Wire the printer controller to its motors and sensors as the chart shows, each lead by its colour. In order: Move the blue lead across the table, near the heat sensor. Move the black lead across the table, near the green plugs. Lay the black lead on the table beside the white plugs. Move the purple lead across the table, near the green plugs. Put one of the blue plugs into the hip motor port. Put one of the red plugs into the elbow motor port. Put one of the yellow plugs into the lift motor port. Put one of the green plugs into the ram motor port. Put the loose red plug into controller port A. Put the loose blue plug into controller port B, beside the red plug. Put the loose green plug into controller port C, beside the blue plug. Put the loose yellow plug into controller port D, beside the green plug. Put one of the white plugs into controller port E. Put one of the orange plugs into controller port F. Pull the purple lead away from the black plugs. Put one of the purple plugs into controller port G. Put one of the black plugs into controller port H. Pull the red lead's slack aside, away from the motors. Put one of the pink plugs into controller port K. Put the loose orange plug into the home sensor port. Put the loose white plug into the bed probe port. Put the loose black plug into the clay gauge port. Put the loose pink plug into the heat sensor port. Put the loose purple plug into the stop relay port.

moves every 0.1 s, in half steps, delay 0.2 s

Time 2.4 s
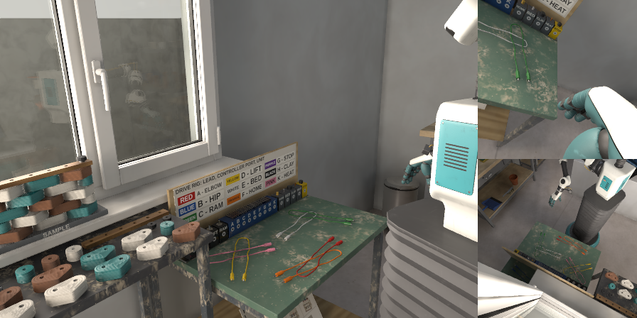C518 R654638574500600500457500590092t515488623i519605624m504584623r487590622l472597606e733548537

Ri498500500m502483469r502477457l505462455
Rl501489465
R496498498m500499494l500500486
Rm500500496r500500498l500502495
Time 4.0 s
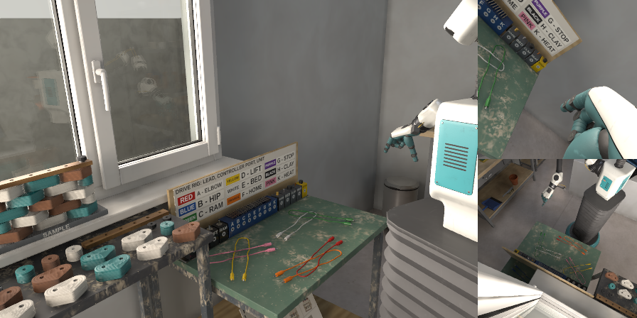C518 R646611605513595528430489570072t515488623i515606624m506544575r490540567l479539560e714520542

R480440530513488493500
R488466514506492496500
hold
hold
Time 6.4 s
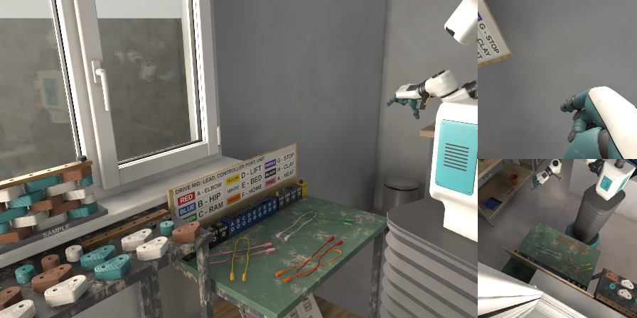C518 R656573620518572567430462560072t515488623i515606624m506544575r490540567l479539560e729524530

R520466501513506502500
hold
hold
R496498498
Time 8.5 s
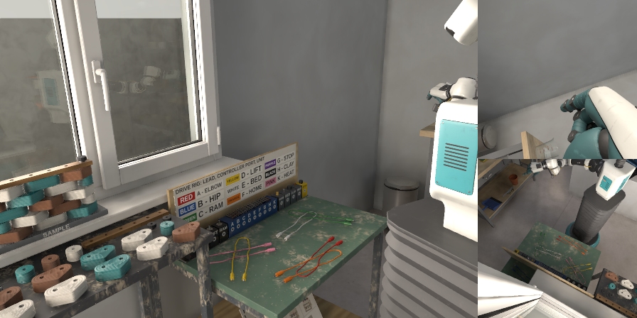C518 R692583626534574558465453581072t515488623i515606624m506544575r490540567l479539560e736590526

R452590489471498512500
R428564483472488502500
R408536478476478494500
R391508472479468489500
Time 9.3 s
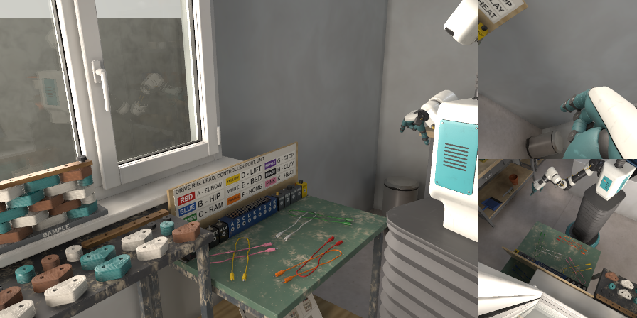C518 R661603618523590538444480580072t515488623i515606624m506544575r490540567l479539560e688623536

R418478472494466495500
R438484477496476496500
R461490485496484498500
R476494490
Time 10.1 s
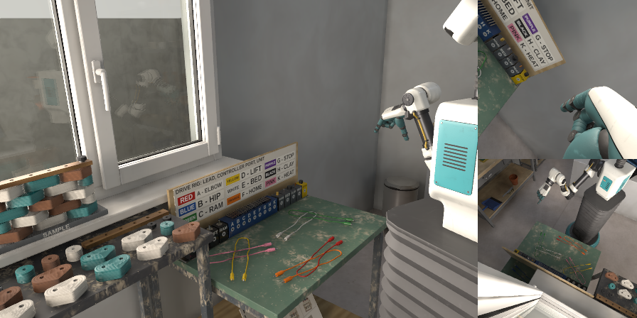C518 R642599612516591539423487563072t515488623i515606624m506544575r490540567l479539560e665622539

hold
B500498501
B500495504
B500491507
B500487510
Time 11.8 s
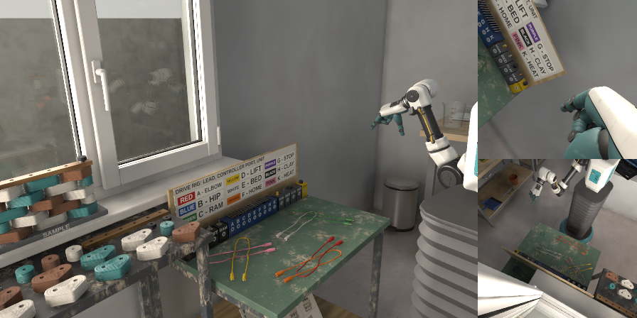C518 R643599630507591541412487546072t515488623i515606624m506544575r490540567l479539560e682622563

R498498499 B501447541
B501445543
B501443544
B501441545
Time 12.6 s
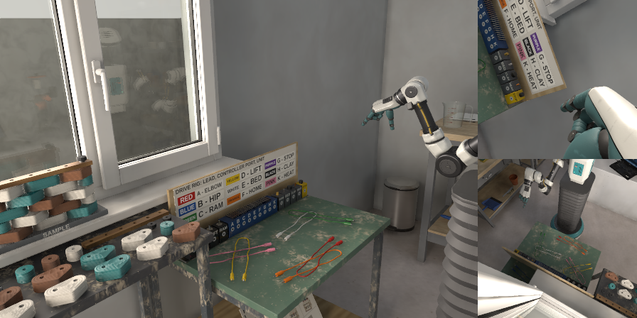C518 R641599651497591541404487523072t515488623i515606624m506544575r490540567l479539560e694622596

B501439547
B501439547
B501440547
B502440546
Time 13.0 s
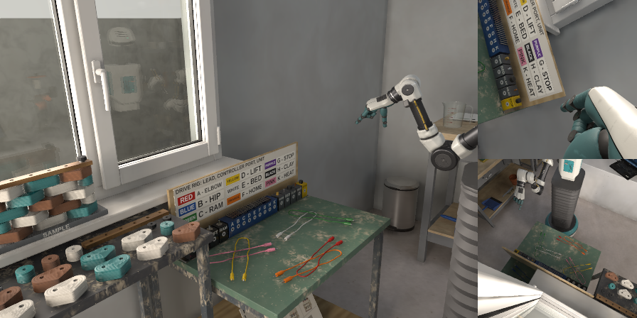C518 R637599662492591541401487510072t515488623i515606624m506544575r490540567l479539560e697622614

B502441546
B501442544
B501444543
B501446541
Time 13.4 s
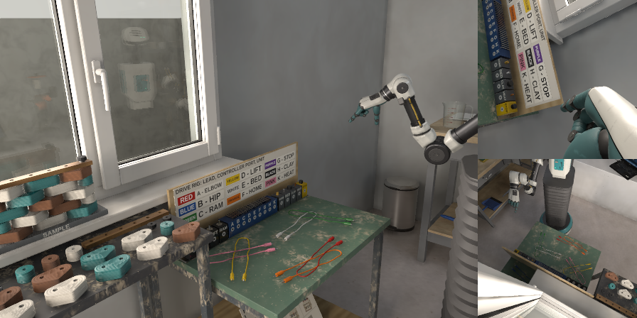C518 R632599672486591539401487497072t515488623i515606624m506544575r490540566l479539560e698622633

B501449540
B500450539
B500452537
B500455535
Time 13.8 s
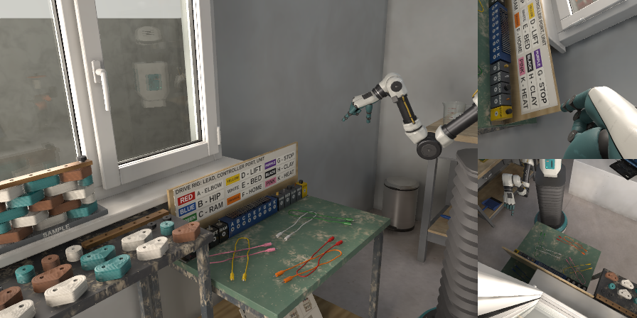C518 R626599681482591537402487485072t515488623i515606624m506544575r490540567l479539560e696622649

B501458532
B500461530
B500464527
B500468525
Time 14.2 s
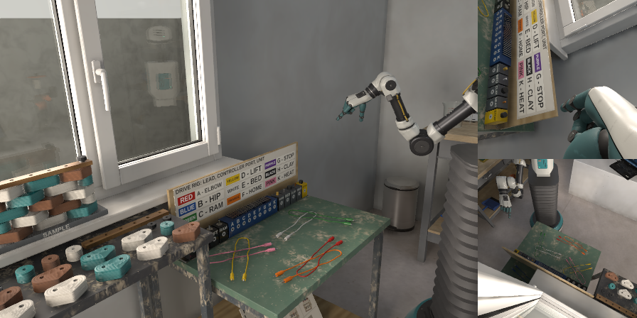C518 R621599688479591535404487476072t515488623i515606624m506544575r490540567l479539560e694622662

B500472522
B500475520
B500478517
B500482513
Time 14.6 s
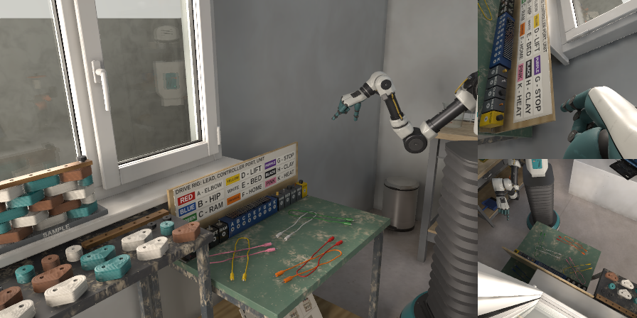C518 R617599691476591534406487470072t515488623i515606624m506544575r490540567l479539560e692622671

B500486510
B500490508
B500494505
hold
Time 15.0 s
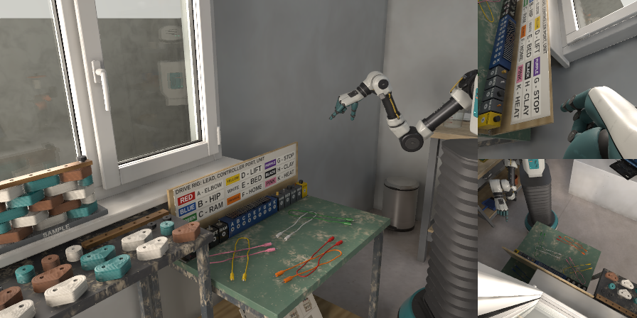C518 R615599694475591533407487467072t515488623i515606624m506544575r490540567l479539560e690622675

B500497502
B500494505
B500490509
B499486511
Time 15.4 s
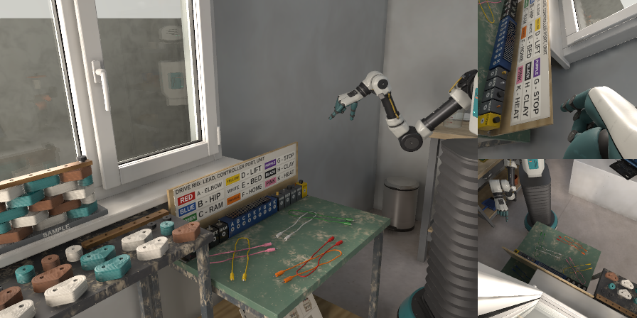C518 R615598693475591533407487466072t515488623i515606624m506544575r490540566l479539560e690622677

B499482514
B500478518
B500475521
B500471524
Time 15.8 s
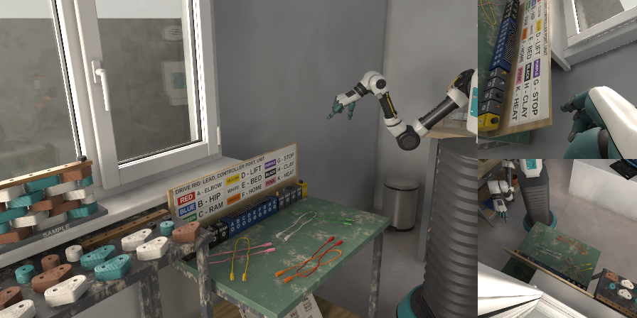C518 R612599696473591532408487462072t515488623i515606624m506544575r490540566l479539560e688622683

B500468527
B500464530
B500461532
B500457535
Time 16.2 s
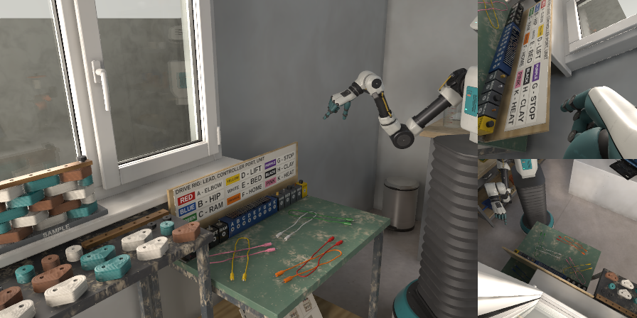C518 R607599699471591530411487456072t515488623i515606624m506544575r490540567l479539560e684622691

B501455537
B501453538
B501450540
B501447543
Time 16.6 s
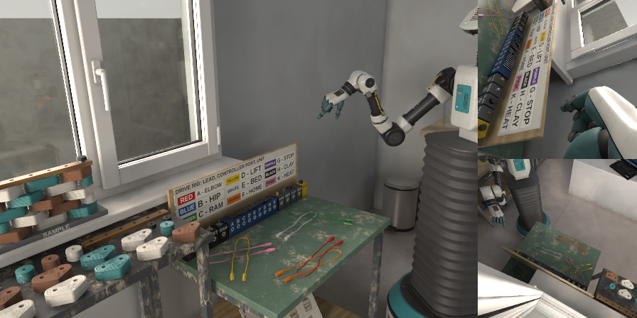C518 R600599703468591527416487447072t515488623i515606624m506544575r490540567l479539560e677622703

B501446545
B501444546
B501442547
B501441548
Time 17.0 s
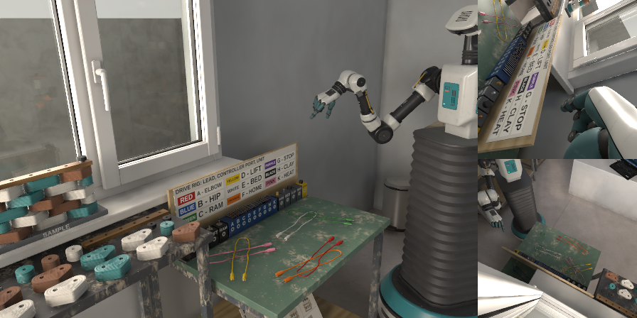C518 R590599706465591523424487437072t515488623i515606624m506544575r490540567l479539560e666622716

B501440549
B501440550
B501439550
B501439550
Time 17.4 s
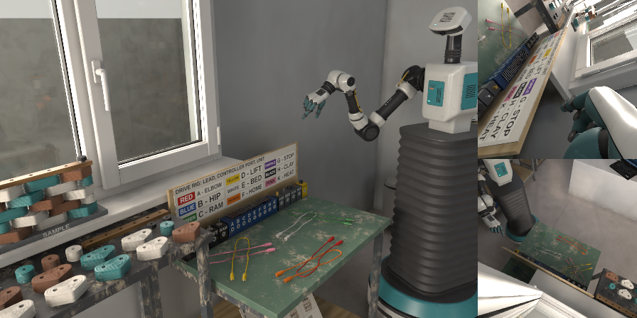C518 R579599708462591517434487426072t515488623i515606624m506544575r490540567l479539560e653622729

B502440549
B502440549
B501440549
B501441548
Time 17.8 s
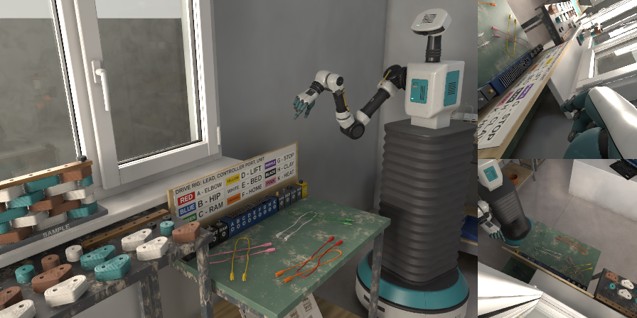C518 R568599709460591512445487418072t515488623i515606624m506544575r490540566l479539560e638622739

B501442548
B501444546
B501445546
B501447543
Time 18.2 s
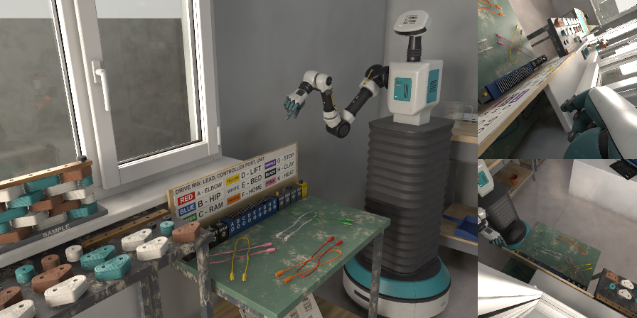C518 R557599708459591506456487411072t515488623i515606624m506544575r490540567l479539560e622622748

B501449541
B501451540
B500454538
B500457536
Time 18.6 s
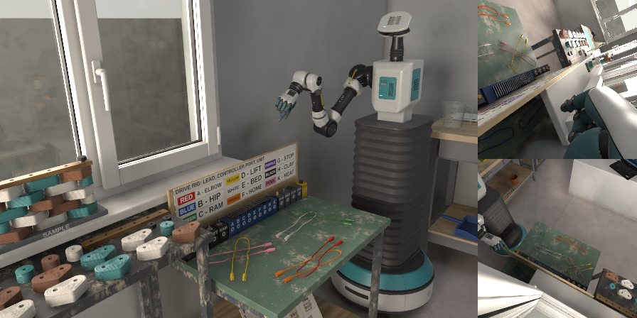C518 R547599706458591501468487406072t515488623i515606624m506544575r490540566l479539560e607622754

B500460533
B501462531
B500466528
B500469525
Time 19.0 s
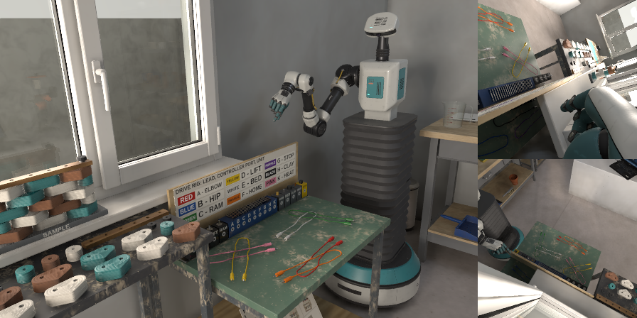C518 R540599704459591497477487404072t515488623i515606624m506544575r490540566l479539560e595622757

B500473522
B500476519
B500480516
B500484513
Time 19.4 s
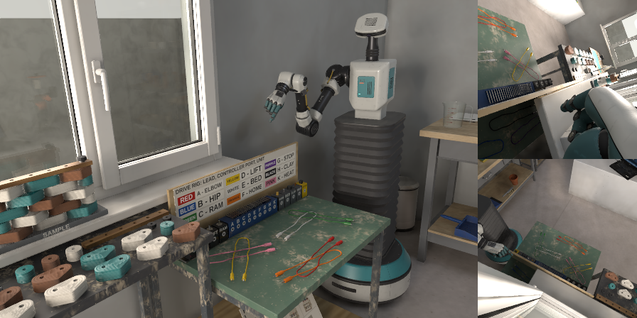C518 R534599702459591495483487402072t515488623i515606624m506544575r490540566l479539560e587622758

B500488510
B499492507
hold
hold
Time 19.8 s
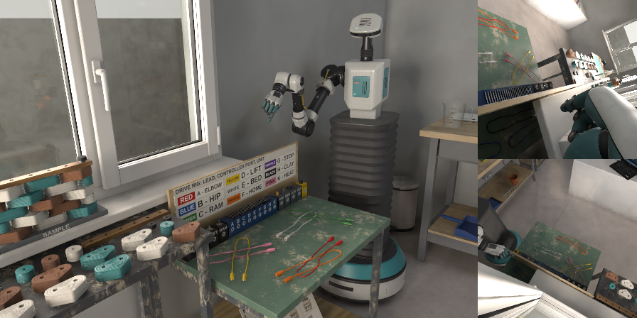C518 R532599701459591493486487402072t515488623i515606624m506544575r490540566l479539560e583622759

hold
hold
hold
hold
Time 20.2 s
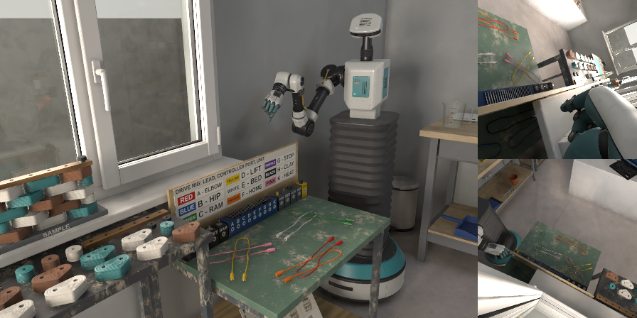C518 R533599701459591493486487402072t515488623i515606624m506544575r490540566l479539560e583622759

hold
hold
hold
R503498501
R503510501e496512505
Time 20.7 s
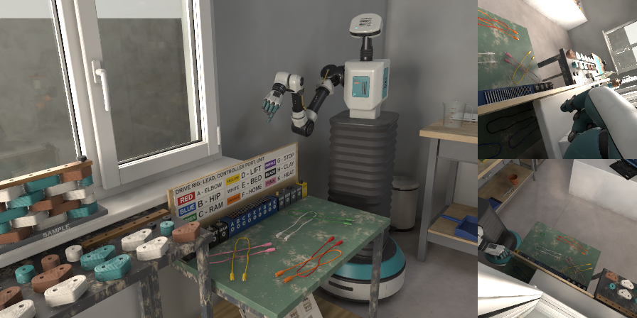C518 R532599701459591493486487402072t515488623i515606624m506544575r490540566l479539560e582622759

R503526501e495530503
R503546501e495548503
R502554499e494556506
R502554499500500500500e494556506
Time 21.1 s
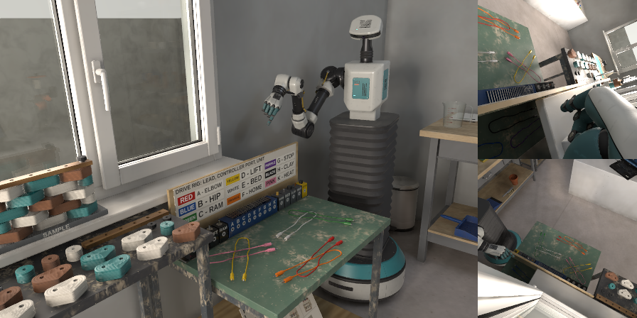C518 R532604701459591493486487402072t515488623i515606624m506544575r490540566l479539560e582627760

R503548501e492552503
R504540502e488548500
R506540501e488550500
R504538500e487548498
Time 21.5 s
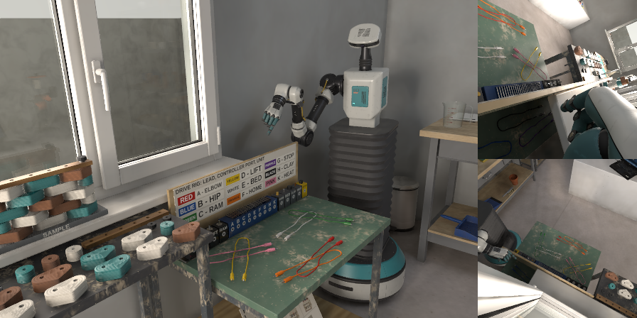C518 R532615701459591494486487402072t515488623i515606624m506544575r490540566l479539560e582638760

R503530501e482542494
R503510501e481526493
hold
hold
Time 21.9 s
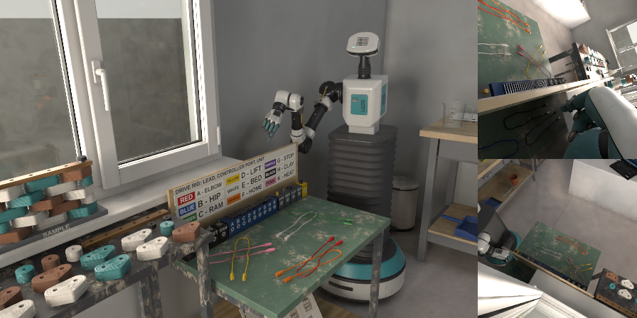C518 R532622701459591494486487402072t515488623i515606624m506544575r490540567l479539560e579647759

hold
hold
hold
E497496
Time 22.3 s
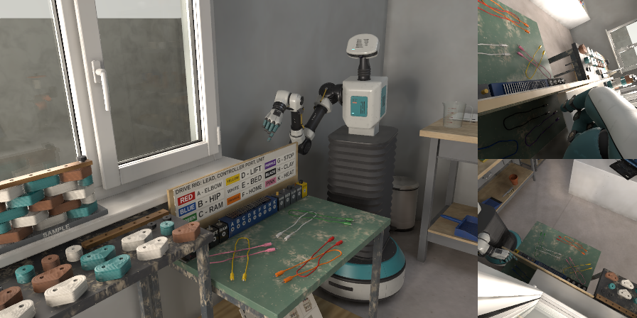C518 R532621701459591493486487402072t515488623i515606624m506544575r490540566l479539560e579647758

E485477
E468450
E454428
E453426
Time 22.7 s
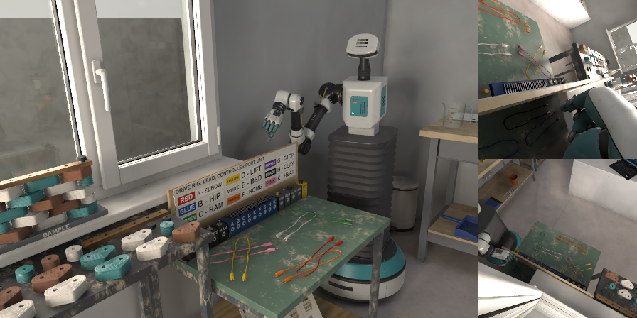C518 R532621701459591493486487402072t515488623i515606624m506544575r490540566l479539560e579647758

E465445
hold
hold
hold
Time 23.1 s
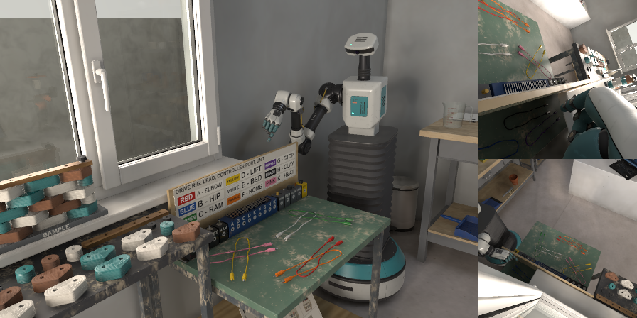C518 R532621701459591493486487402072t515488623i515606624m506544575r490540566l479539560e579647758

hold
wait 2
R496496499501498501500t500504501i500496501
R486494494503494506500t500512501i500489501
R469492486506490509500t500512501i500487501
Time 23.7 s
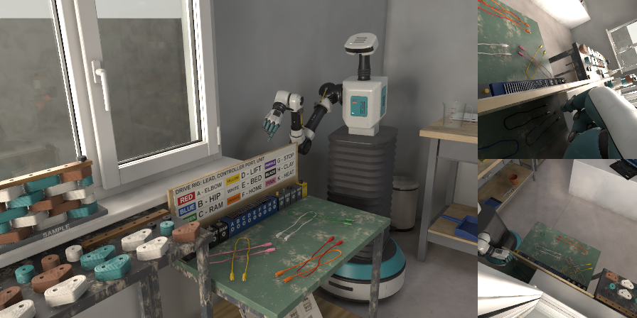C518 R532622701459591493486487402072t515488623i515605624m506544575r490540566l479539560e579647758

R455492480507488510500t500512499i500487495
R448492478507486510500t500510493i500487487
R454492481504488510500t500512486i500487483
R468492487503490509500t501511484i501490488
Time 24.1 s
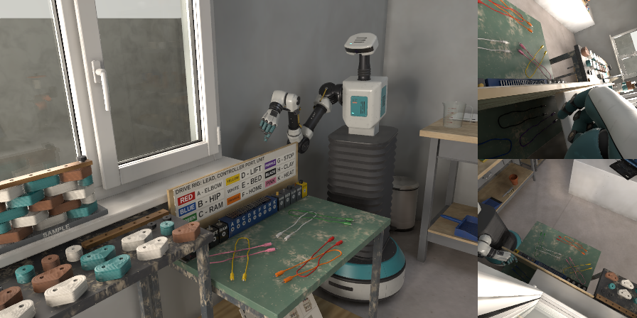C518 R525621698455589494494490401048t515503624i516588622m506544575r490540566l479539560e574643758

R482494490t501511489i501490495
R493494496500496503500t501512494i501490499
R499496499t501510498i501495500
Rt501509499i501495500
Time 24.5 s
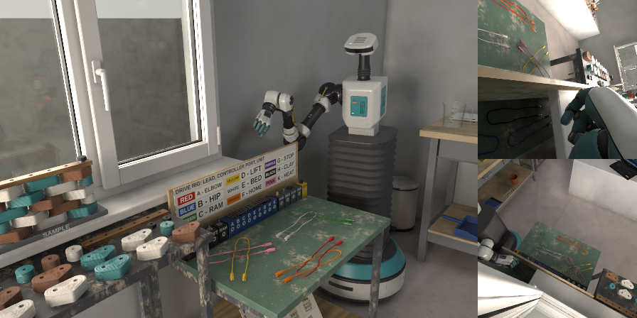C518 R518620695452587493500492400026t516518608i516573608m506544575r490540566l479539560e571640758

Rt499498500i500497499m500500499r500500499
Rt500504498i502490496m500500497r500500497l500500498
Rt500499500i500499500m501500500r500500499l500499500
Rt501502500i500501501m500500501r500500501l500500501
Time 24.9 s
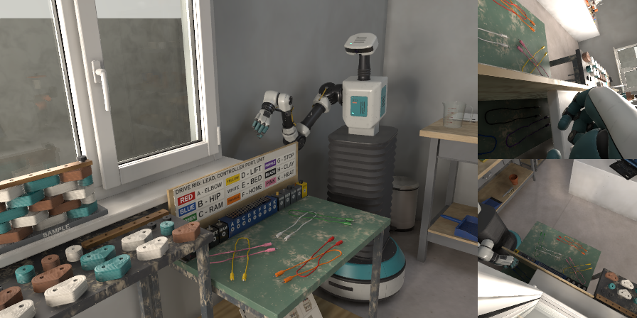C518 R518620695451587493501492400015t517525606i517566607m506544574r490540566l479539560e571640758

R503498500t501502500i500499501m500500501r500500501l500500501
R494502500504500501500t500502501i499501501m500500501
R483512500508498500500t500501500
R472534497513494499500
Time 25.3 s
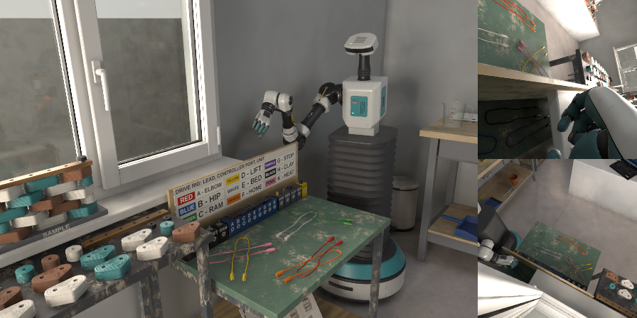C518 R518620695451587493501492400010t518528606i518564607m506544574r490540566l479539560e571640758

R462558492517490495500i500501500
R463586485518488490500
R469604480519486487500
R478618477516486487500
